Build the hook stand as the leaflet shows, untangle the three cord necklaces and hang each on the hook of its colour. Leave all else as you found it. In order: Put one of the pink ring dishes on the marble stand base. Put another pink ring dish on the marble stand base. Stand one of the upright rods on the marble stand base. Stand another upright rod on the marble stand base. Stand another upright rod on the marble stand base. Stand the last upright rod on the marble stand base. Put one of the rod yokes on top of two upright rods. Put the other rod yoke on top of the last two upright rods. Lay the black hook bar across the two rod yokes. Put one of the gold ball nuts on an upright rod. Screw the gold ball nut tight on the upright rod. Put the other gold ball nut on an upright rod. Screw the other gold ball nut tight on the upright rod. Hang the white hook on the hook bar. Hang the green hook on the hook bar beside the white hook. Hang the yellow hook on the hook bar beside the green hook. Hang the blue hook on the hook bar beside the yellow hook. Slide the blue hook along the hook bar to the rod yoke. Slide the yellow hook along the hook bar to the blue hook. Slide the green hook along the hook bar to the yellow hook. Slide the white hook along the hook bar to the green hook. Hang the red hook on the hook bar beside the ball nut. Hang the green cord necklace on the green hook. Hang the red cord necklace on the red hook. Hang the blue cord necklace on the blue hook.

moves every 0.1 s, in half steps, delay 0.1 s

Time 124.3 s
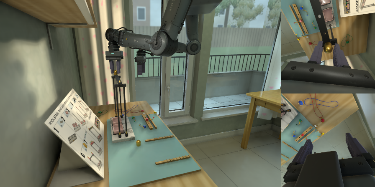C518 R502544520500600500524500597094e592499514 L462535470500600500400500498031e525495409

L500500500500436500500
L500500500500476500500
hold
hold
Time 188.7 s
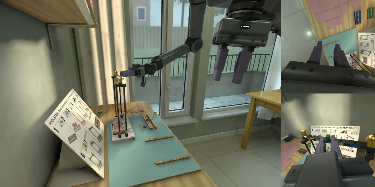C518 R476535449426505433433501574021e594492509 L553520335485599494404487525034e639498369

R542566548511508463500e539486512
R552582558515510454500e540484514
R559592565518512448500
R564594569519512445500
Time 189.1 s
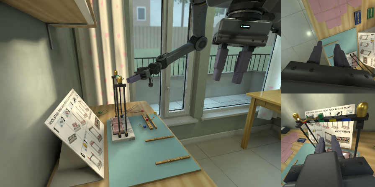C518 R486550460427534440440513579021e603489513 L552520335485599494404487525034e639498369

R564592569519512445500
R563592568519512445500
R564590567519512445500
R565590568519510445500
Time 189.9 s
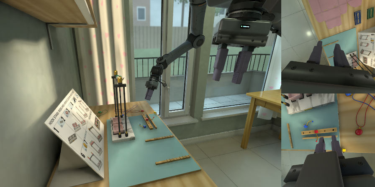C518 R515590490475592469473524593021e594487520 L553520335485599494404487525034e639498369

R545566550517508458500
R535550535514504469500
R522530522510502481500
R512514509506502490500
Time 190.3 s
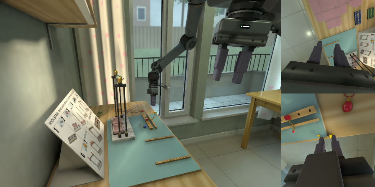C518 R524604500501598481485519597021e583489518 L552520335485599494404487525034e639498369

hold
hold
R500500500
R500504500
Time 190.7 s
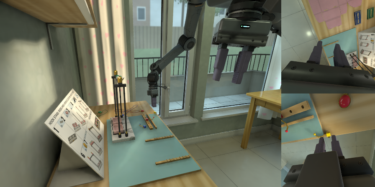C518 R524604500503598482486518597021e583489518 L552520335485599494404487525034e639498369

R499518498497500499500
R496532493
R496536493497500499500
R499534494
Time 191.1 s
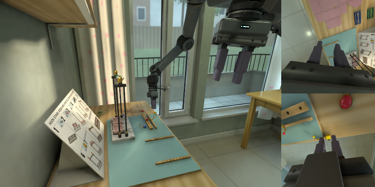C518 R524610499503598480486520597021e578491515 L552520335485599494404487525034e639498369

R500530496
R500526493
R501516497
R500504500
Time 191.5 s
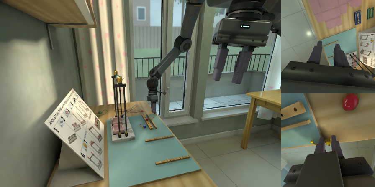C518 R524616498503598480486520597021e574492512 L552520335485599494404487525034e639498369

hold
R501500502500500500486
hold
hold
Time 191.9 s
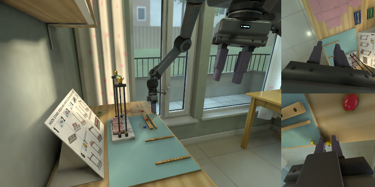C518 R524615498503598480486521597018e574492512 L552520335485599494404487525034e639498369

hold
hold
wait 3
R496478498
R491452496501500502500
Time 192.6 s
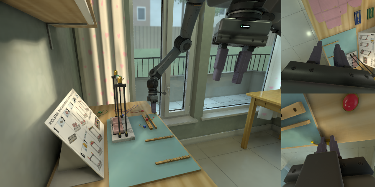C518 R524615498503598480486520597013e575492513 L552520335485599494404487525034e639498369

R479434491499500505500
R469428483495498512500
R463428475491496521500
R461428469489494532500
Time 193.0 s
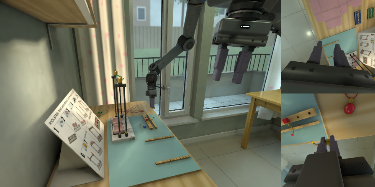C518 R518600496497598478483521596013e584489518 L552520335485599494404487525034e639498369

R455420462486494540500
R450410453483494547500
R445402449482492552500e568486497
R445400449483492554500
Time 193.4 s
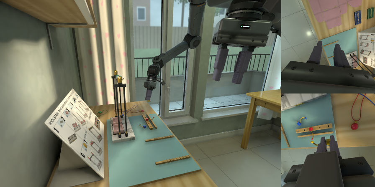C518 R508582487469589468472524593013e599485521 L552520335485599494404487525034e639498369

R445398449484492551500
R446396451484492551500
R446396451485492553500
R449398449485492553500
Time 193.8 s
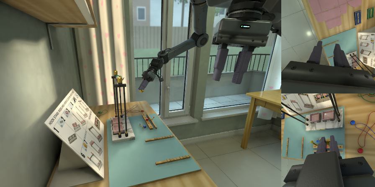C518 R497560476440567456457520588013e608484518 L552520335485599494404487525034e639498369

R445402446484492551500
R440408445484490551500
R434420446484490551500
R432436447483492547500
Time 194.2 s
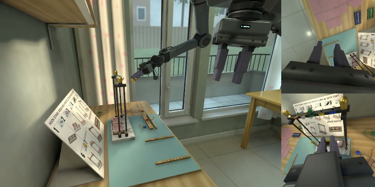C518 R484539464424534445445511583013e605488513 L553520335485599494404487525034e639498369

R432454451486492540500
R438468457490494534500
R452480470492496526500
R469488479494496517500
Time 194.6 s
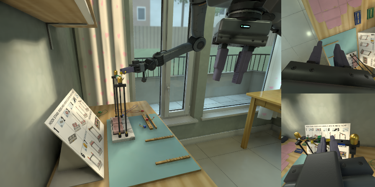C518 R470529454421505439439502579013e593493508 L552520335485599494404487525034e639498369

R485494490
hold
R500502500500500500500
hold
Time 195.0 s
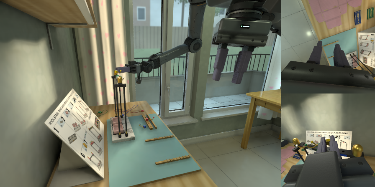C518 R467528452422500437437500578013e590494507 L553520335485599494404487525034e639498369

hold
hold
R500504500
R500510500
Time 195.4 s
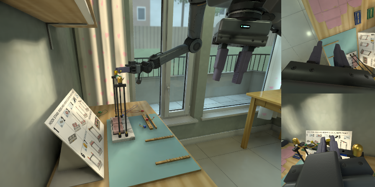C518 R467529452422500437437500578013e590494507 L552520335485599494404487525034e639498369

R500512500
R500512500
R500510500
R500510500
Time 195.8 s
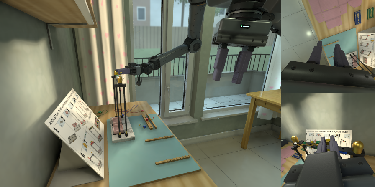C518 R467531452422500438438500578013e589494506 L552520335485599494404487525034e639498369

R500512500
R500510500
R500506500
hold
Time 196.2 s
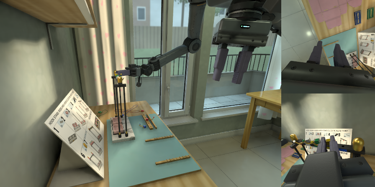C518 R467533452422500438438500578013e588494506 L552520335485599494404487525034e639498369

hold
R500500500500500500510
R500500500500500500505
hold
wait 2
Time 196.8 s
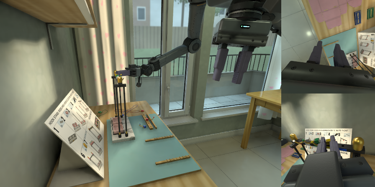C518 R467533452422500438438500578023e588494506 L552520335485599494404487525034e639498369

hold
hold
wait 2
R518500515
R536502526
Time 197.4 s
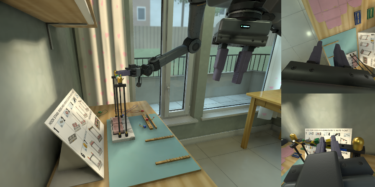C518 R468533453422500438438500578018e589494507 L552520335485599494404487525034e639498369

R537508520502494503500
R528512504505488509500
R526524494508482514500
R535538484511474519500
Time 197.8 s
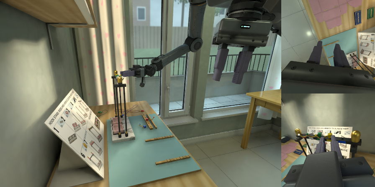C518 R475535456426498433433495574018e590492512 L552520335485599494404487525034e639498369

R543550479514464524500
R550558475517458529500
R553562476518456531500
R554562478518456531500
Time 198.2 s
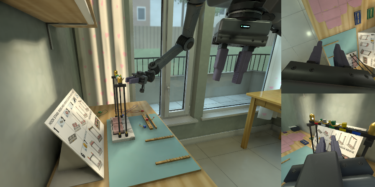C518 R485547451448495415419473552018e572488519 L552520335485599494404487525034e639498369

R551558480519456533500
R550556482522458534500
R547554484523460535500
R545552486523460535500
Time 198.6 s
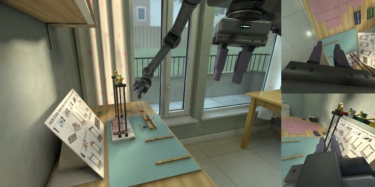C518 R496560447478499402418446519018e551485515 L552520335485599494404487525034e639498369

R540548486523460535500
R541548488523460535500
R540548489524460537500
R538546490524462537500
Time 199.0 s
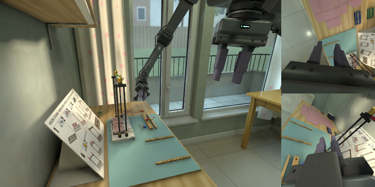C518 R505570444506514401435425485018e539482509 L552520335485599494404487525034e639498369

R535546493524462537500
R532544495526462536500
R525542495525462534500
R521540497526462533500
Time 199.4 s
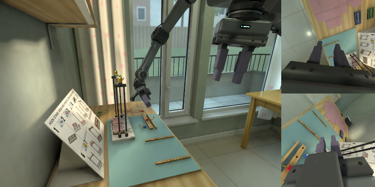C518 R512581443529539413471417453018e532478506 L552520335485599494404487525034e639498369

R517540497528462532500
R512538500530462531500
R505534501530462531500
R501532502531462530500
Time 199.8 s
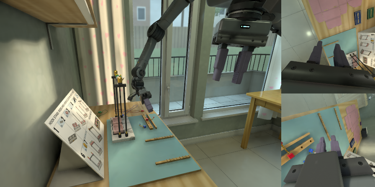C518 R515588442538561431503424435018e523473502 L552520335485599494404487525034e639498369

R496530505532462528500
R490528503534462527500
R485526506536462526500
R482522506537462525500
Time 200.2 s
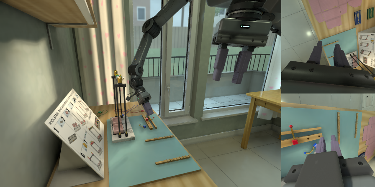C518 R514595444538584461538447424018e516468492 L552520335485599494404487525034e639498369

R480520505536464526500
R478520506535464524500
R481518507534466522500
R483514503527472519500
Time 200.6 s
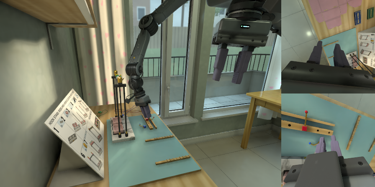C518 R509600445528596494566476429018e513467477 L552520335485599494404487525034e639498369

R488510503520480514500
R492506502512486509500e510510473
R496504500507494505500e507508489
hold
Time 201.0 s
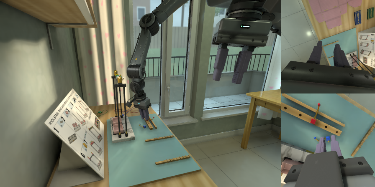C518 R506602446518598511577493437018e515469470 L552520335485599494404487525034e639498369

R500500500500500500500
hold
R500502500
R499516498500502500500
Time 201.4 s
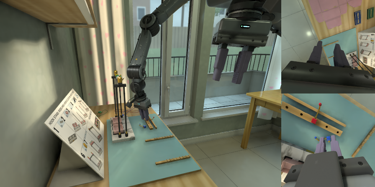C518 R506602446518598511577493437018e515469470 L552520335485599494404487525034e639498369

R498532497500504500500
R500538496
R502536499500502500500e551544461
R501534502e562546455
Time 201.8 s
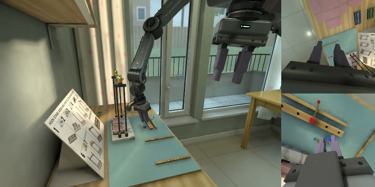C518 R506608445519598511576493435018e523477462 L552520335485599494404487525034e639498369

R503528501e562538452
R501514497e539522468
R496504498501500502500e512506488
Re501500497
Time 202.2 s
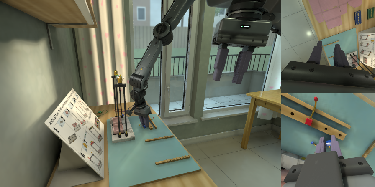C518 R506613445519598511576493435018e532482455 L552520335485599494404487525034e639498369

R499500498500500500489
hold
R501500502
hold
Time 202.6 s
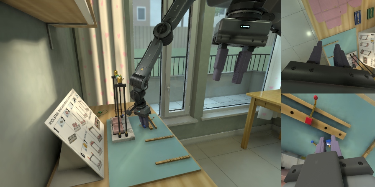C518 R506613445519598511576493435018e532481456 L552520335485599494404487525034e639498369

hold
hold
hold
hold
R505486504
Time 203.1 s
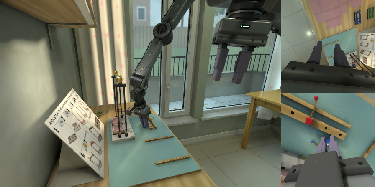C518 R506613445519598511576493435013e532481456 L552520335485599494404487525034e639498369

R506470503
R500456500e442464571
R511454498496502498500
R516454500495506496500
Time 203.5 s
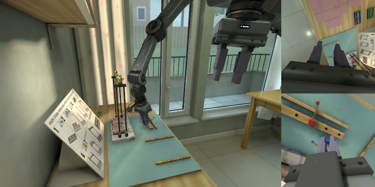C518 R508605445519598510575492435013e519474471 L553520335485599494404487525034e639498369

R512462497491512492500
R508472491483518487500
R506476490476526482500
R502474487469532479500
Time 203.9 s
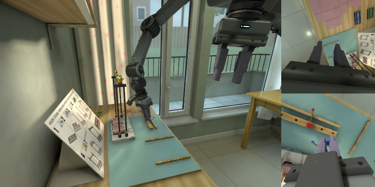C518 R510598444526597499567481428013e516470483 L552520335485599494404487525034e639498369

R502472483464538474500
R501472481463540473500
R499470482463538473500
R496468481463538475500
